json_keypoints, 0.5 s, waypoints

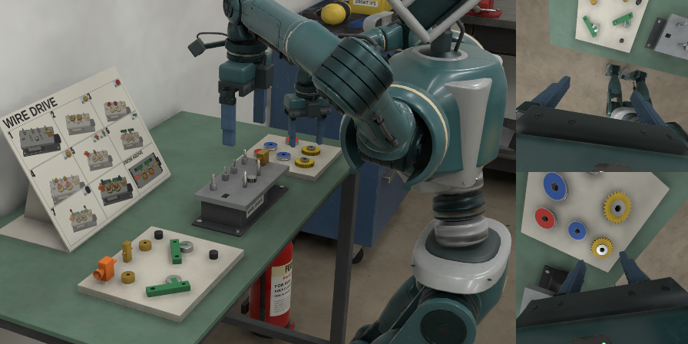R 387 -279 68, 0 0 -100, -74 -67 0, 62. L 286 303 320, 0 0 -100, 0 -100 0, 110. Base. Camera -234 1415 791, 37 -83 -41, -91 -42 3
{"right": {"points": [387.8, -279.2, 187.9, 417.6, -251.6, 67.8, 357.3, -306.6, 67.9]}, "left": {"points": [286.0, 303.0, 440.3, 286.2, 237.8, 320.4, 286.1, 367.8, 320.2]}, "base": [0.0, 0.0, 0.000]}

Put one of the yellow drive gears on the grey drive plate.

{"right": {"points": [389.3, -282.4, 135.0, 419.5, -255.0, 15.0, 358.7, -309.3, 15.0]}}
